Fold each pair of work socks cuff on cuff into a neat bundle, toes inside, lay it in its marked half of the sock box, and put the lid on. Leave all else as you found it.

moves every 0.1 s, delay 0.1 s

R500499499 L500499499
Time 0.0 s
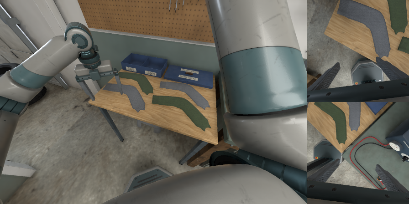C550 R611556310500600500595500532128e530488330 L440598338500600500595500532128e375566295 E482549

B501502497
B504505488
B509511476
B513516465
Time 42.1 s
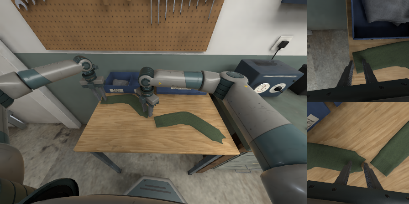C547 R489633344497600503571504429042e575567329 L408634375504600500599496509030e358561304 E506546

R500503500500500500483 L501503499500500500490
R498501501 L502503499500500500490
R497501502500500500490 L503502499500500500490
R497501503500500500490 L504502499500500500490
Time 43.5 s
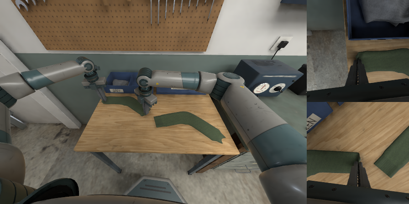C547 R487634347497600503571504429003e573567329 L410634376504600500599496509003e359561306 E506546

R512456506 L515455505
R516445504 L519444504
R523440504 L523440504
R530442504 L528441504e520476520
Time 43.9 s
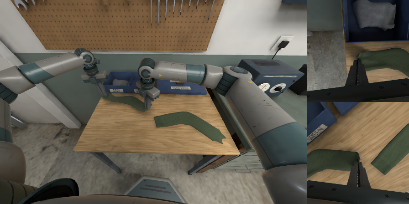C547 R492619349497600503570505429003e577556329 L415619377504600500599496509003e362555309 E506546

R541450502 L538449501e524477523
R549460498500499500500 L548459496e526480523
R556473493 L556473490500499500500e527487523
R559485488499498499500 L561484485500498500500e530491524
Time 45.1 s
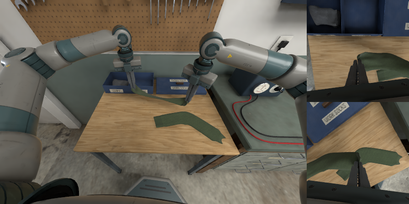C547 R550599340496600503573505432003e630550303 L474599365503600500599497514003e396544334 E506546

R564499486 L562499483500499499500e550498518
R564499486500498499500 L562499483500498499500
R564498487 L562500484
R562497488500498499500 L560501484
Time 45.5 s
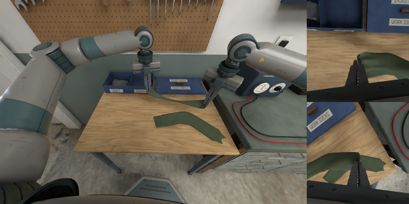C547 R573600336496600503575505434003e646552286 L497599360503600500599497516003e415543340 E506546

R554497489 L553501486500499499500
R543498490 L544500488
R526499493 L527499492
hold
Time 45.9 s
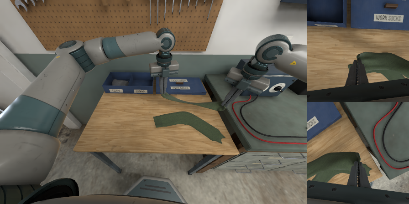C547 R591599333496600503576505435003e653553273 L515600355503600500599497517003e430543343 E506546

hold
hold
hold
hold
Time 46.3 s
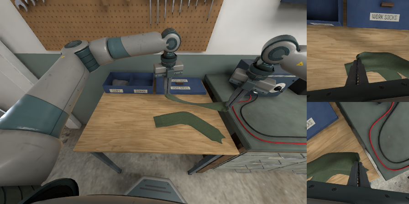C547 R593599332497600503576504435003e654553273 L517600355504600500599496517003e430543342 E506546

hold
hold
L498500499
hold
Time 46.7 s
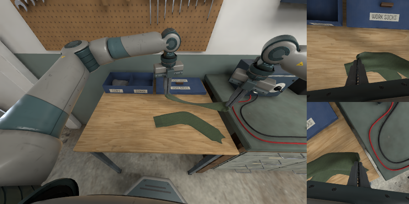C547 R593599332497600503576504435003e654553273 L517600355504600500599496517003e430543342 E506546

L498499499
hold
hold
R497510493e502503497 L498510494
R494521486e504505492 L497521488
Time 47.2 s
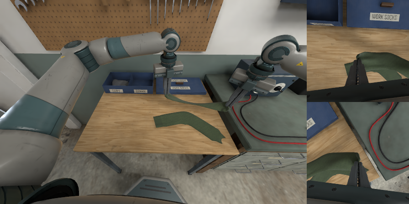C547 R593602331497600503576504435003e654553273 L516602354504600500599496517003e430544342 E506546

R492530478e506510488 L494530481e499513501
R491532473 L492531477501500500500e492516500
R489531470 L489529473
R488529469 L488527470
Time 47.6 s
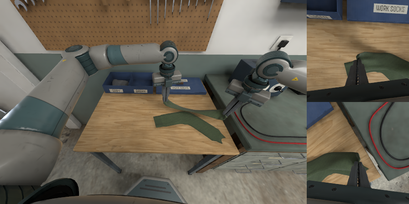C547 R590611323497600503576504435003e656556268 L514611347504600501599496517003e427548343 E506546

R488527467 L488526470
R488527467 L489527470
R488530468499500501500 L490530470
R489532471e503510490 L491531472
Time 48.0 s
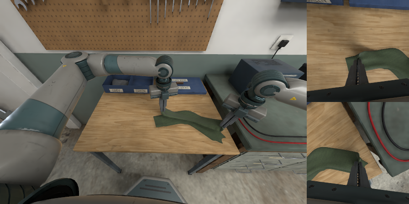C547 R586621312497600503576504435003e658560263 L511621337504600501599496517003e423554342 E506546

R491532477 L492531475
R493528482 L493527479
R498517487 L492518486
R504506490500500500528 L491507493500500500525
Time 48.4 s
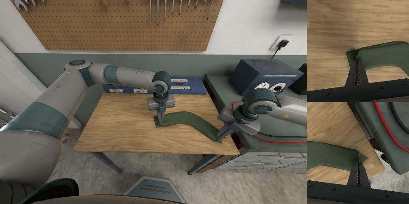C547 R584632305496600502576504435003e659564260 L508632329504600501599496517004e422561342 E506546

R508498490502500501500 L488498497500500498500
R509495492503500502540 L487494499500500497528
R504494499502500502521 L491493502500500497500
R497495508 L497494504
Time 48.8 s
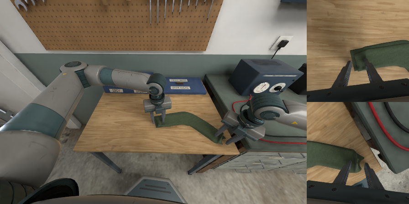C547 R587631303495600505575507435053e661563254 L505630329507600501598493517046e416562341 E506546

R495497510 L500496505
hold
hold
hold
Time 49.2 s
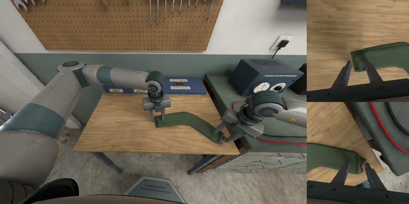C547 R586631306494600504576507435053e660563256 L505630330507600501598493517046e416561341 E506546

hold
hold
R498500500
L498500500
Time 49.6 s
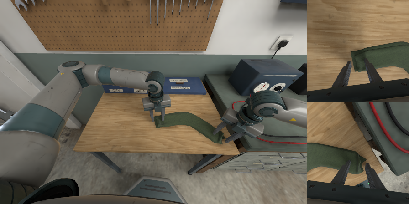C547 R586631306494600505576507435053e660563256 L505630331507600501598493517046e416561341 E506546

hold
L499500499
hold
hold
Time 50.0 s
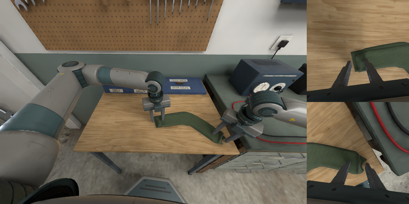C547 R586631306494600505576507435053e660563256 L505630331507600501598493517046e416561341 E506546

R499501499 L499502499
R499504497500501500500 L500506499500501499500
R499506496 L500509498
R499507497 L500509499
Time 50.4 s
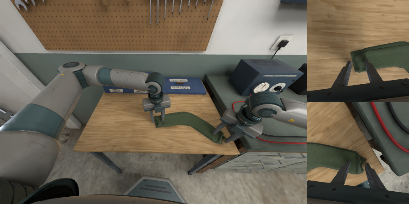C547 R586632305494600504575507434053e660564256 L505632330508600501598492516046e415563341 E506546

R499505498 L500507499
R499504499 L500505499
R499503499 L500504499
L500504499
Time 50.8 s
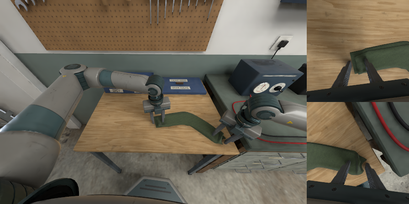C547 R586634305494600505575507434053e660565256 L505634331508600501598492516046e416564341 E506546

R498502500500500500479 L501504499500500500482
R497502502 L503503500
R494501504501500501462 L505502500500500500474
R494501504 L505502500
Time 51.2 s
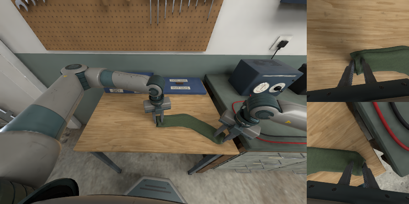C547 R585634306494600505575508434014e660565257 L507634331508600501598492516012e417564341 E506546

R494502504500500500493 L505502500500500501494
R493501505499500500493 L506502501500500500494
R494501504 L505502501
hold
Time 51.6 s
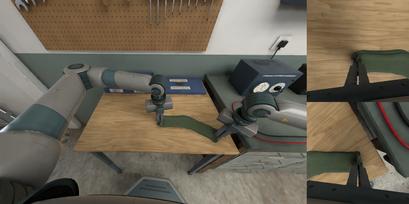C547 R583633308494600505575508434005e659566260 L509633331507600501598493516006e419564342 E506546

hold
L500502499500500500490
hold
hold
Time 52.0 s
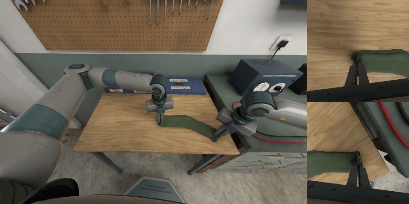C547 R583633308494600505575508434005e659566261 L509633331508600501598492516005e420564342 E506546

R494489504500499499500 L499502499500501498500
R488477509499497498500 L499502499501501496500
R481466515499495497500 L499502499501502493500
R475463518498494496500 L499501499501502491500
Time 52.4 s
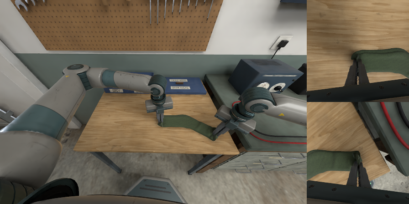C547 R578625312496600503578505437005e656564267 L509633331513599502598487514005e417565341 E506546

R469467522497492495500 L499501499501502490500
R464475525496489494500e461487564 L499500499501502489500
R459486525495487492500e454491567 L499500499501503490500
R457498523494486490500e448494566 L499499499501503490500
